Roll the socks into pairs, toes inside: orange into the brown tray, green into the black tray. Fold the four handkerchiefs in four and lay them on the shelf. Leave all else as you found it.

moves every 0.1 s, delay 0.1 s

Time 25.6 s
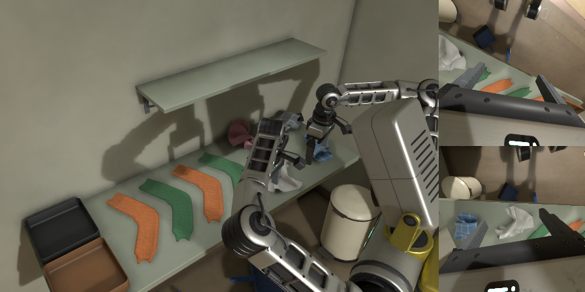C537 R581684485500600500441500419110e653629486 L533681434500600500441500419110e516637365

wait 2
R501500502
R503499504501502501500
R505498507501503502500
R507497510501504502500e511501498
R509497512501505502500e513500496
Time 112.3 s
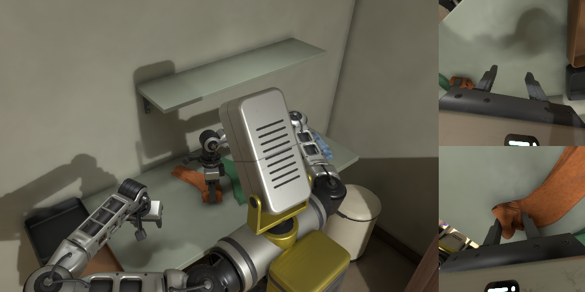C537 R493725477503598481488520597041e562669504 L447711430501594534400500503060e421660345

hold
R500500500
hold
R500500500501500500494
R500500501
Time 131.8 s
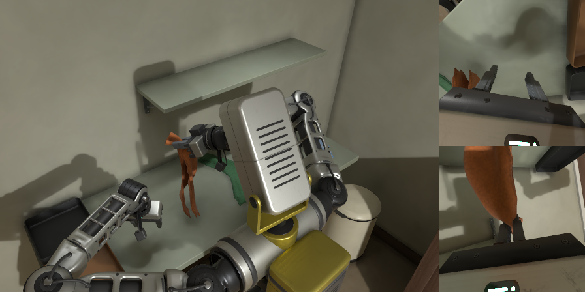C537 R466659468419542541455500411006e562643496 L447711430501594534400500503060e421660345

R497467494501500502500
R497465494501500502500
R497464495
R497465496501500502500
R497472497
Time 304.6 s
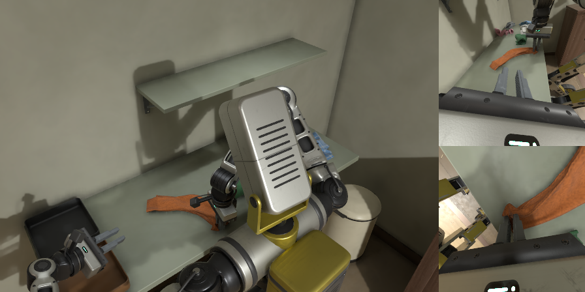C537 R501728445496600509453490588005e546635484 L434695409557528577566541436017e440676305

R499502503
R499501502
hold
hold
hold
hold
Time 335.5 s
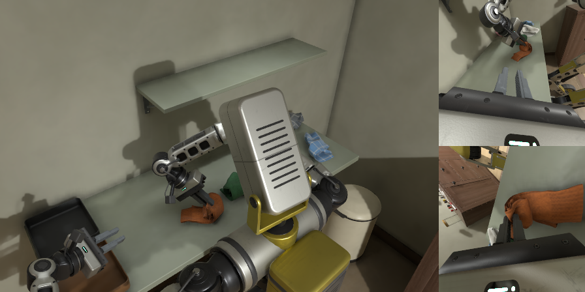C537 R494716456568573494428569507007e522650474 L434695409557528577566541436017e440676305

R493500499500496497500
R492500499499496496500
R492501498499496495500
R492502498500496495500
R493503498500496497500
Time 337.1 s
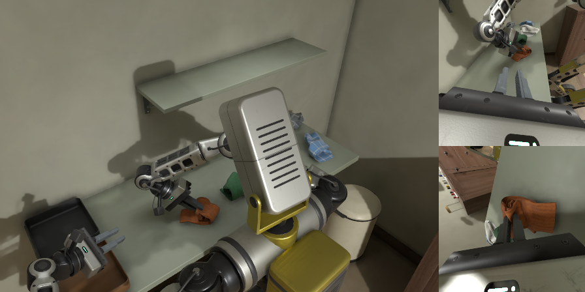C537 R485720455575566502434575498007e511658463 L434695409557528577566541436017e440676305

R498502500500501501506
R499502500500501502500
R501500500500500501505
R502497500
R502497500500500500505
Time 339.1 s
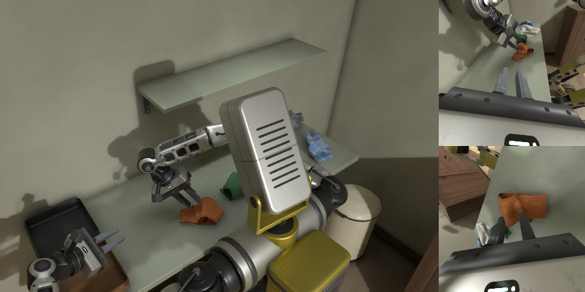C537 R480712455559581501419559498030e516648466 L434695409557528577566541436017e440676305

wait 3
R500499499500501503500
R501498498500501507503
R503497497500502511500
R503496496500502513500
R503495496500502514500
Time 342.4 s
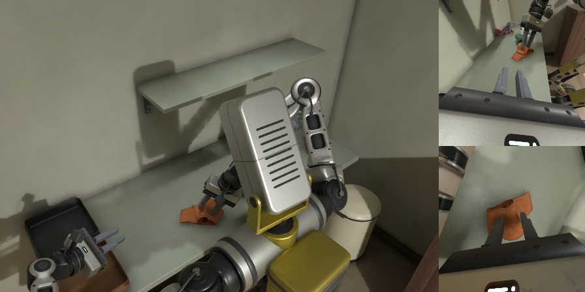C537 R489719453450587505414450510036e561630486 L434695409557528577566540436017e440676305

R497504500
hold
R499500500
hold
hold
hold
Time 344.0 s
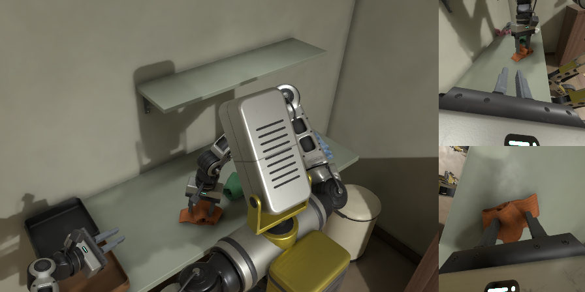C537 R484723454489599501401489512056e546634484 L434695409557528577566541436017e440676305

R500505500499500486500
R500505500498500487500
R500505500498500489500
R500504500499500492500
hold
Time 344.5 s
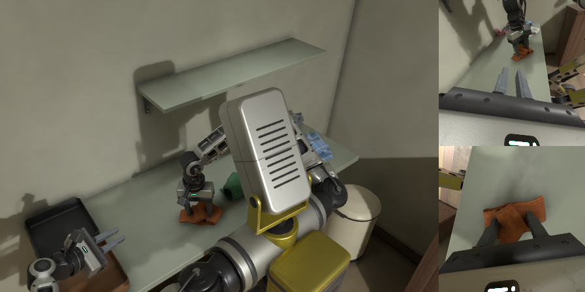C537 R484725454512599498401512512059e537640482 L434695409557528577566541436017e440676305

hold
hold
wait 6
R500500499500499501493
R501499499500499503486
R502498499500499504500
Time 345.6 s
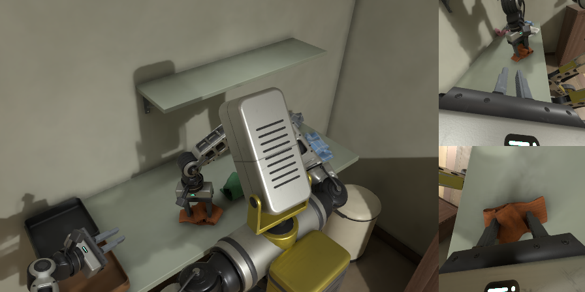C537 R485725453511599499401511511045e538639483 L434695409557528577566541436017e440676305

R503499499500499504493
R503500500501499504500
R503500500501499503493e506493499
R503499499500499503500
R504500499500499504493
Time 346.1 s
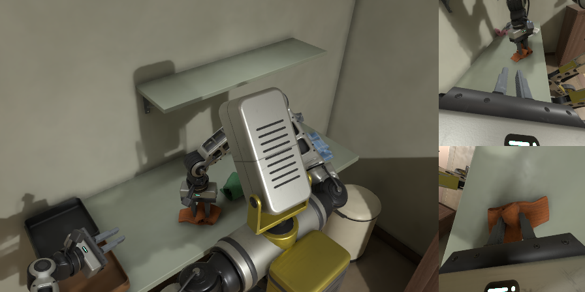C537 R486725453504600500400504509031e541637483 L434695409557528577566541436017e440676305

R504500500500499504500
R503500500501499503492
R503501499501499503500
R504501500500499504494
R504500500500499504500
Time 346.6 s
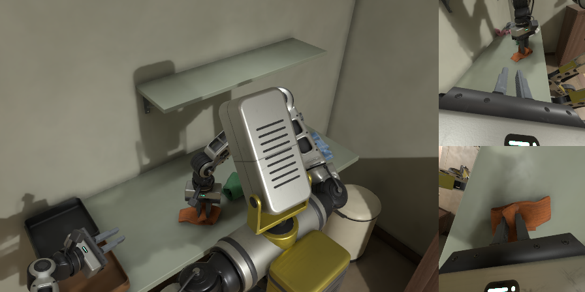C537 R488725453496600500400496507012e546635484 L434695409557528577566541436017e440676305

R503501499500498503495
R502501499500499503500
R502501500500499503500
R502501500500499502500
hold
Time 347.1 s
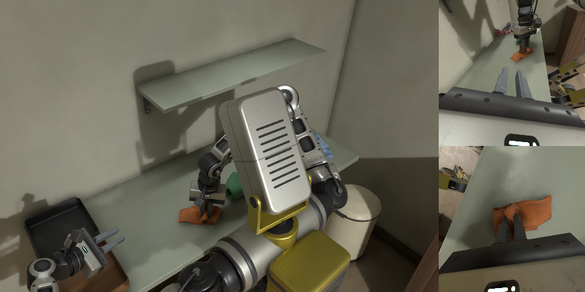C537 R490725453490599500401490505010e548634485 L434695409557528577566541436017e440676305

R500500500
R500500500500500500495
hold
hold
hold
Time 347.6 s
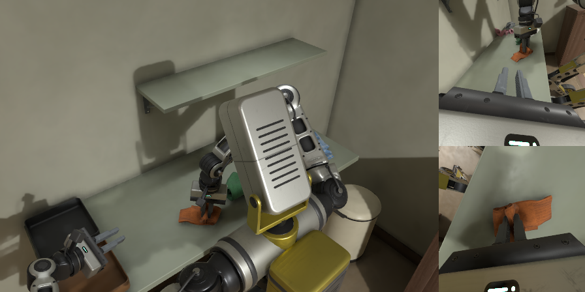C537 R490725453489599500401489505009e549634485 L434695409557528577566541436017e440676305

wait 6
R500499500500500497500
R501497500500500493500
R502495500500499490500
R503493500499499487500
R503493500499499486500
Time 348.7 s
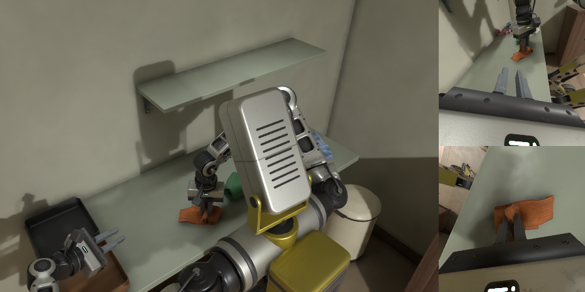C537 R490722453504600500400504504009e545635484 L434695409557528577566541436017e440676305

R503494500499499486500
R504495500499499485500
R504496499499500485500
R503497499500500486500
R503497500500500486500
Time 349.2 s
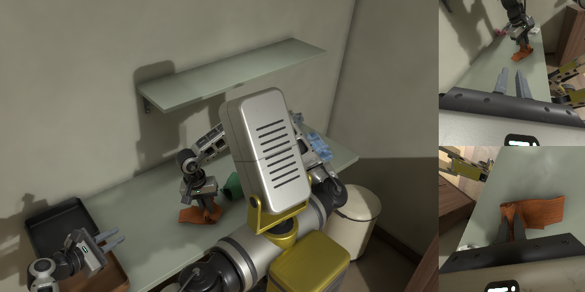C537 R492720453533594499406533503009e536639481 L434695409557528577566541436017e440676305

R503497500499500486500
R503497500499500486500e482508490
R503498500500500485500
R503499500500500485500
R503499500499500486500
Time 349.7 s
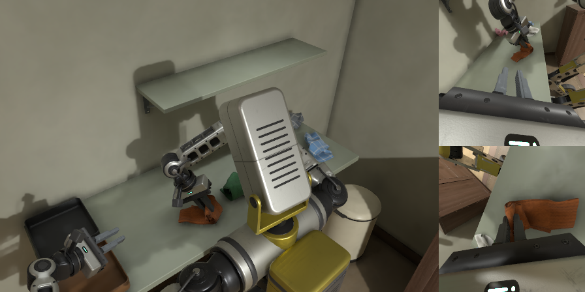C537 R494718453556583498417556503009e526644475 L434695409557528577566541436017e440676305

R502500500499500486500
R501501500500499486500
R500501500500500486500
R500502500499500486500
R499504500499500488500
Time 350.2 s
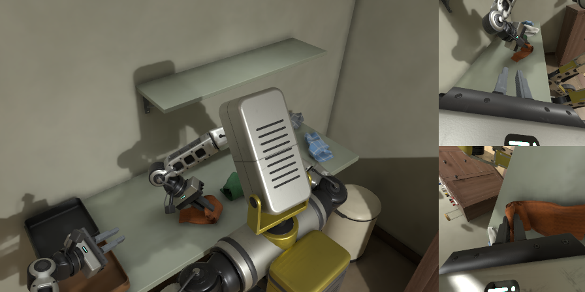C537 R494719453577564497436577502009e517654470 L434695409557528577566541436017e440676305

R498506500500500491500e487513487
R497507500500500493500e488510486
R497507500500499496500e491506488
R498506501500499498500e493503490
R499503500500500499500e496501494
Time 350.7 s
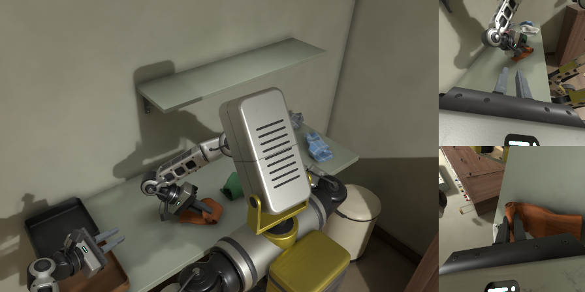C537 R493722453582557498443582501009e511659464 L434695409557528577566541436017e440676305

hold
hold
hold
R500500501500500499500
hold
hold
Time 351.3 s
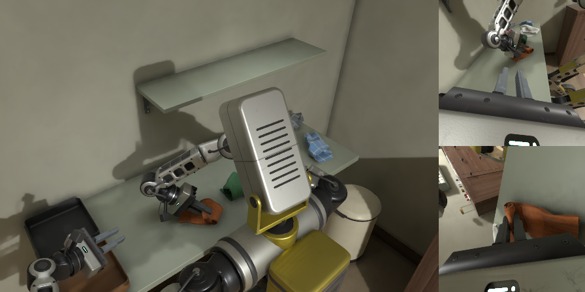C537 R493722453583556498444583502009e511659463 L434695409557528577566541436017e440676305

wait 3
R499501500
R497501500e496499492
R495501500500500499500e494499487
R494501500e494500486
R495502500
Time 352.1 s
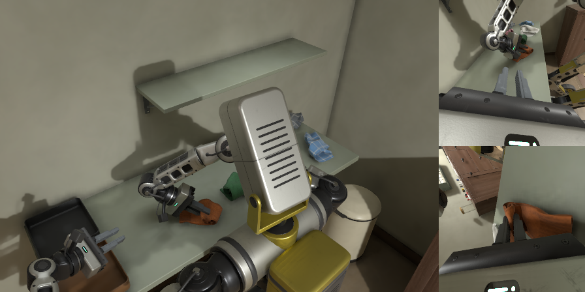C537 R491723453583555497445583502009e509659459 L434695409557528577566541436017e440676305

R497501500500500501510
R500500500500500500505
R501498500500500500507
R501497500
R501497500500500500504
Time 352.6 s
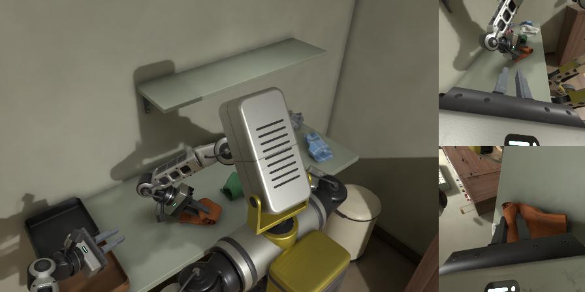C537 R490722453583556497444583502019e509659459 L434695409557528577566541436017e440676305

R501498500
R501498500
hold
R499499500
R495496500500500502500
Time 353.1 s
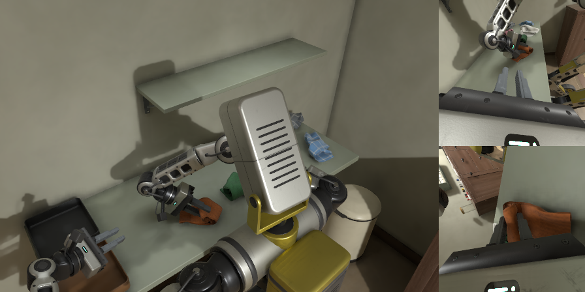C537 R490721453583556497444583502024e509658459 L434695409557528577566541436017e440676305

R492494500500500504503
R490492500501500505500
R490492501501500506505
R490492501500500506500
R490492501500500505500e502498502
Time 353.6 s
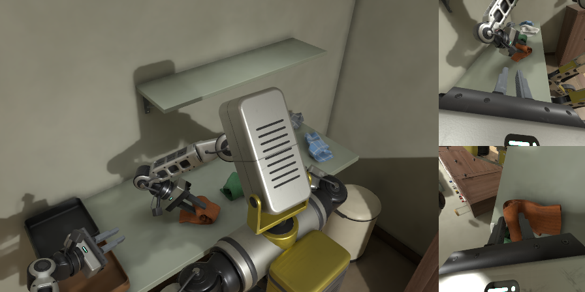C537 R485717453576564498436576502029e510655458 L434695409557528577566541436017e440676305

R490492500500500505500e502499503
R491493500500500505500e503498503
R494496500500500504500
hold
R500500500
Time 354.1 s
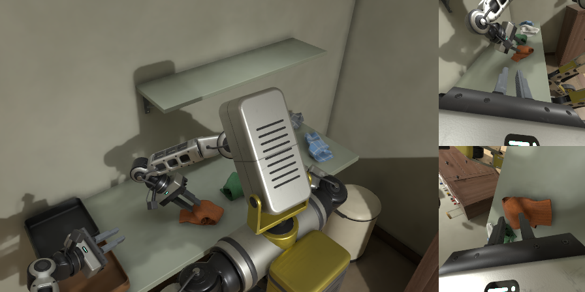C537 R481714453572569498431572502029e510654459 L434695409557528577566541436017e440676305

hold
hold
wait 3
R500499500501500503504
R500497500501501507510e509488510
R501494500501501511500e516483517
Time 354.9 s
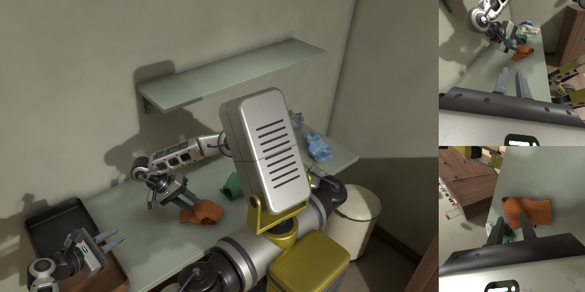C537 R482714453567574498426567503039e512652461 L434695409557528577566541436017e440676305

R502493500501501514506e521480520
R503493500501502515500
R503494500500502515505
R503495499500501515500
R504496499501501516508
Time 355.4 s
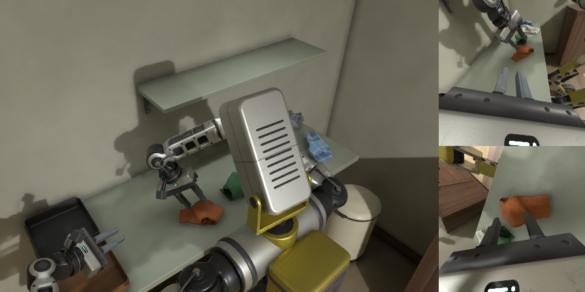C537 R483711453546589498411546505050e525640470 L434695409557528577566541436017e440676305

R505496500501501516500
R506497500501500515508
R507498499501500515500
R508498499501500515508
R509498500501500515500
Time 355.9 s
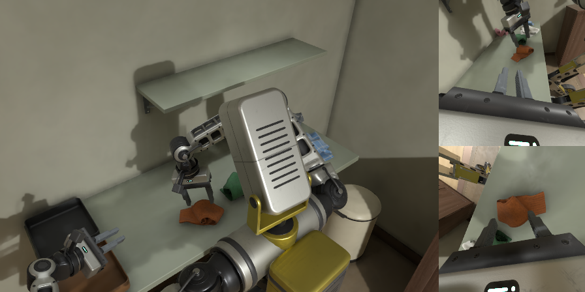C537 R487709453517599499402517506074e541630477 L434695409557528577566541436017e440676305

R509498500501500515507e531485505
R509498499501500515500e530486503
R509499499501501515504
R510503500501501514500
R510506500501500513505
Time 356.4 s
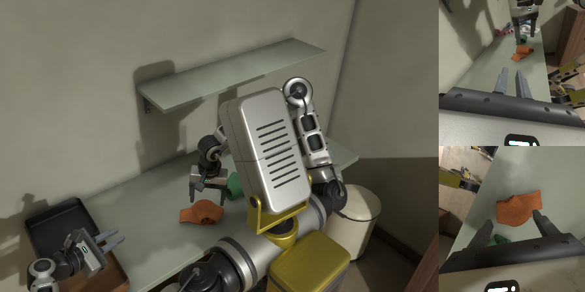C537 R492709452488599501401488507085e558624480 L434695409557528577566540436017e440676305

R510508499501500513500
R509510499501500513503
R506512500501500512500
R503513500501500510500e506498499
R501513499501500506500e499503503
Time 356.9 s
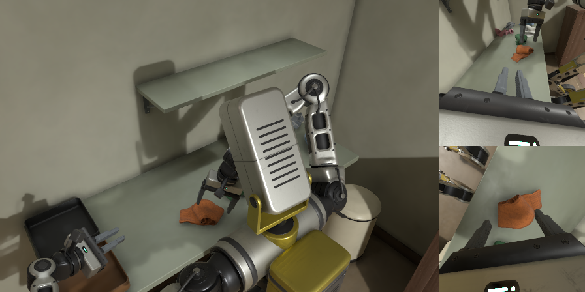C537 R496716452464593503407464506093e566622479 L434695409557528577566540436017e440676305

R499513500500500502500e493506505
R496514500e488505504
R495514500
R495512501
R495509501
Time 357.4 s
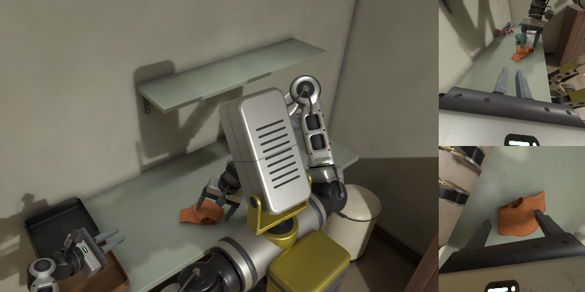C537 R494722452463593502407463506093e560624481 L434695409557528577566541436017e440676305

R497505500
hold
hold
R499501501500500497505
R497501501500499493506
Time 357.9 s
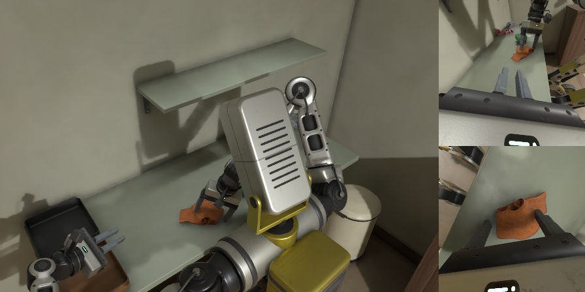C537 R493724452466594503406466506099e558625481 L434695409557528577566541436017e440676305

R497502501499499491500
R498503500499500491500e488504500
R499503499499500493500
R500502499500500495500
hold
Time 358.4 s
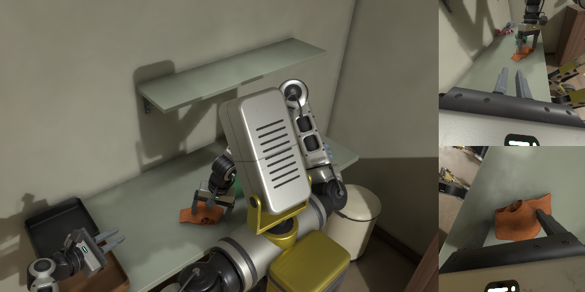C537 R492725452479598501402479506099e553628481 L434695409557528577566541436017e440676305

hold
hold
R500500500500500500486
hold
hold
hold
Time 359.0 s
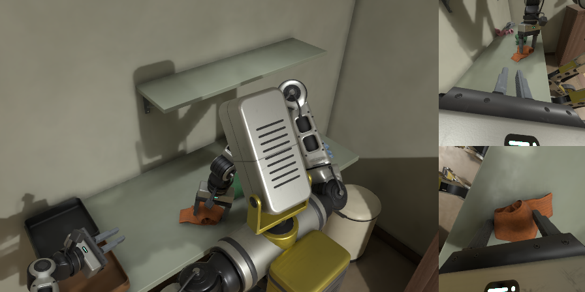C537 R492725452479598502402479506085e553628481 L434695409557528577566541436017e440676305

R500500500500500500490
R500500500500500500490
R500500500500500500497
hold
hold
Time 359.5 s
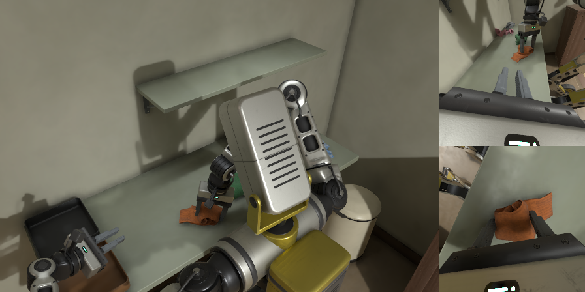C537 R492725452479598502402479506072e553628481 L434695409557528577566541436017e440676305

hold
R500500500500500500490
R500500500500500500490
R500500500500500500497
hold
hold
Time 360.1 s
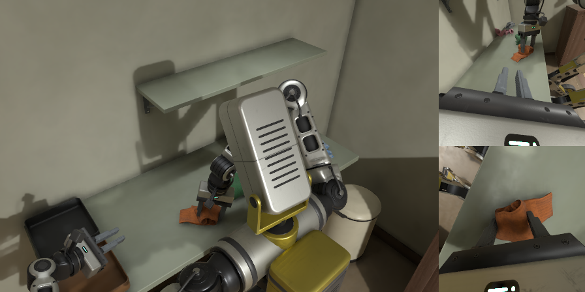C537 R492725452479598502402479506059e553628481 L434695409557528577566541436017e440676305

hold
R500500500499500500490
R500500500499500500490
R500501500500500500497
hold
hold
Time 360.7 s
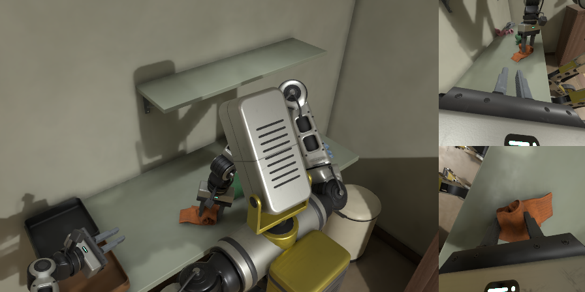C537 R492725452479598501402479506046e553628482 L434695409557528577566541436017e440676305

hold
R500500500500500500490
R500500500500500500490
R500500500500500500497
hold
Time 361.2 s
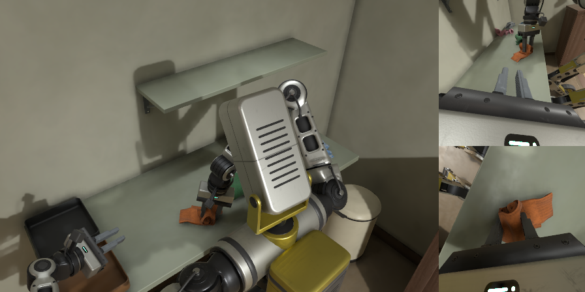C537 R492725452479598501402479506033e553628482 L434695409557528577566541436017e440676305

R500500500500500500490
hold
hold
hold
R500500500500500500492
hold
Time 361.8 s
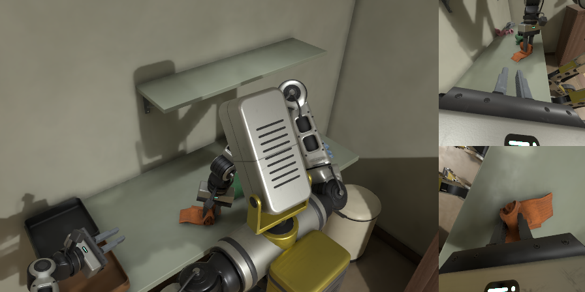C537 R492725452479598501402479506017e553628482 L434695409557528577566541436017e440676305

hold
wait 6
R503498500500500497497
R505495500500500494505
R508492500500500492500
R510490500499500489500
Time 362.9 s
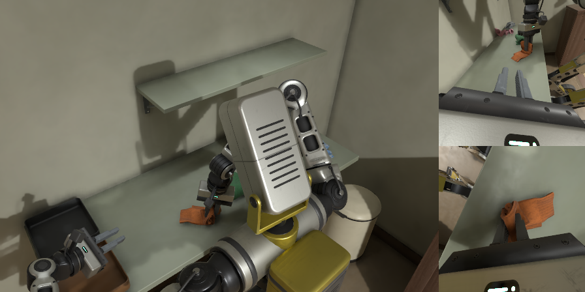C537 R494724452485599501401485506015e553628482 L434695409557528577566541436017e440676305

R510491499499500487500
R510494499499499486500
R510495499499498486500
R510494500499499486500
R509495500499499486500
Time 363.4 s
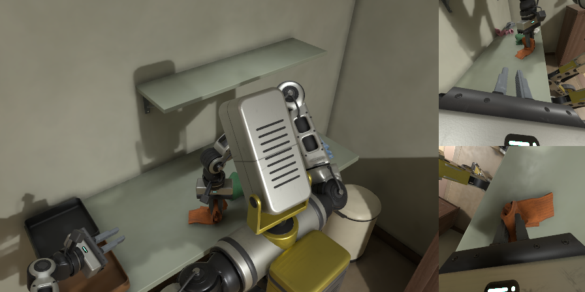C537 R500719452513599500401513505015e549630482 L434695409557528577566541436017e440676305

R508496500499498485500
R507497500499499485500
R505497500499499486500
R503498500500499486500e480506491
R502499500500499485500
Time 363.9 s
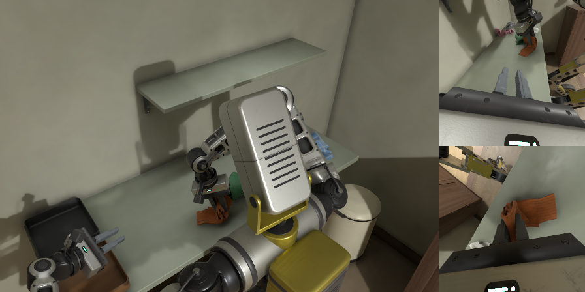C537 R503717452539592499408539502015e540634479 L434695409557528577566540436017e440676305

R500499500500498485500
R498499501500498486500
R497498501500499486500
R497498501499499486500
R496499501499499486500
